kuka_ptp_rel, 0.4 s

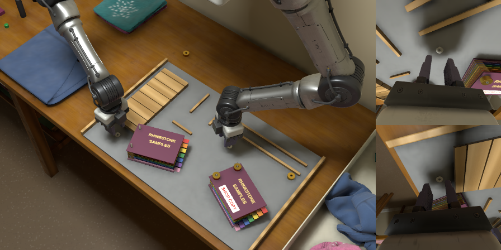R joints 21 27 -89 85 25 -60 -14, 241 -116 880, 0 0 -100, -100 -1 0, 30. L joints -19 35 -62 97 -2 -59 39, 45 181 882, 0 0 -100, 49 87 0, 30. Torso joints 705. Base. Camera 799 666 2185, -44 -38 -81, -65 76 0

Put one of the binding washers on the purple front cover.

L: PTP_REL {A1 -0.54, A2 0.25, A3 0.01, A4 -0.45, A5 -0.50, A6 0.86, A7 0.36}
